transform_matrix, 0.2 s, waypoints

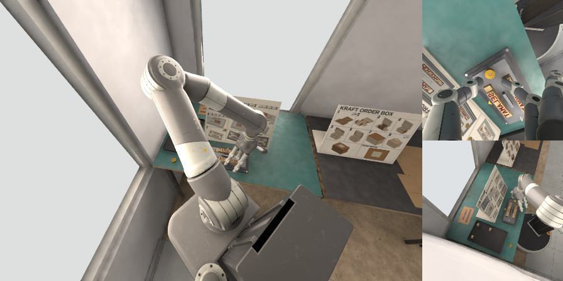R 196 -328 77, 0 0 -100, -3 100 0, 37, tips 0 -31 175, 30 117 164, 0 29 178, -30 120 161. Base. Head -42 54. Camera -6 107 829, 43 -40 -81, -68 -74 0
matrix: -1.000 -0.030 0.005 0.196 -0.030 1.000 0.000 -0.328 -0.005 0.000 -1.000 0.077; gripper: 0.037; thumb: 0.000 -0.031 0.175; index: 0.030 0.117 0.164; middle: 0.000 0.029 0.178; ring: -0.030 0.120 0.161
base: 0.000 0.000 0.000
head: -0.741 0.944

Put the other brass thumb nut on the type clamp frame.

matrix: -0.960 -0.280 0.004 0.221 -0.280 0.960 0.002 -0.302 -0.005 0.000 -1.000 0.078; gripper: 0.036; thumb: 0.000 -0.031 0.176; index: 0.030 0.126 0.156; ring: -0.030 0.125 0.157
